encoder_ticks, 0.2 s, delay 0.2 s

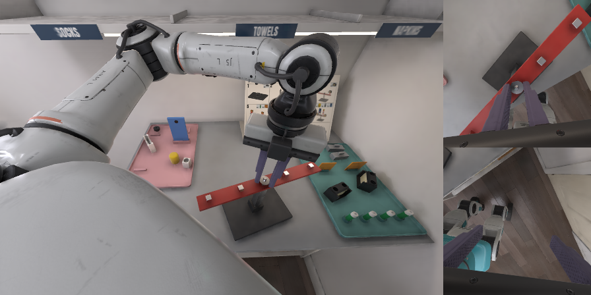R joints 119 65 -90 126 -55 108 65, 281 -264 1108, -17 0 -99, 2 -100 0, 128. L joints 104 32 -88 116 -75 93 -79, 363 91 1043, 0 0 -100, 29 -96 0, 24. Torso joints 389. Base. Head 38 45. Camera 134 50 1360, 56 44 -71, 62 -79 0
3399,2792,1022,3478,1419,3275,2787,128,3229,2409,1047,3365,1192,3108,1153,24,389,0,0,2048,2481,2561

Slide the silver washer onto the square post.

3399,2792,1022,3478,1419,3275,2787,128,3226,2409,1045,3368,1188,3105,1155,20,389,0,0,2048,2481,2560
